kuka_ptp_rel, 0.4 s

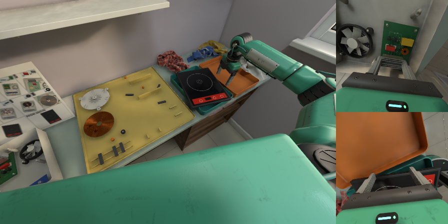R joints 68 61 -65 86 -101 94 108, 619 -468 886, 0 0 -100, -100 -7 0, 100. L joints 71 104 -88 99 -88 73 -152, 354 691 849, 1 0 -100, -54 84 -1, 57. Torso joints 580. Base. Camera 123 -13 1358, 54 -11 -83, -20 -98 0

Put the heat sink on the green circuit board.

L: PTP_REL {A1 -0.40, A2 -0.36, A3 -0.53, A4 -0.35, A5 -0.02, A6 -0.87, A7 -0.55}
L: GRIP(47.5)
